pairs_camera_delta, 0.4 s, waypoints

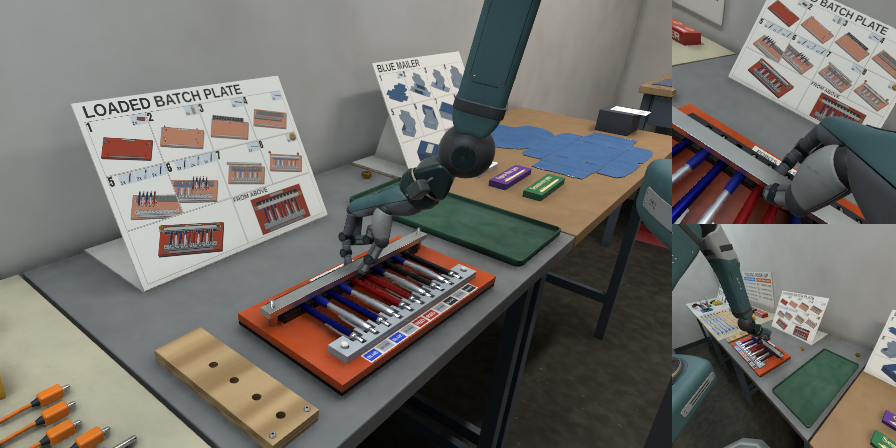R 33 60 832, -25 95 19, -75 -31 59, 5, tips 16 34 124, 16 64 125, 7 45 63. Base. Camera 460, 5 -90 -42

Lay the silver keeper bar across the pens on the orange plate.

position x=+0 y=+2 z=+1 rotation rx=+0.0 ry=+0.1 rz=-0.2 grip=+13 thumb thumb_x=-1 thumb_y=-10 thumb_z=+0 index index_x=+0 index_y=+8 index_z=+0 middle middle_x=+0 middle_y=+0 middle_z=+5 | base forward=+0 left=+0 turn_left=+0.0
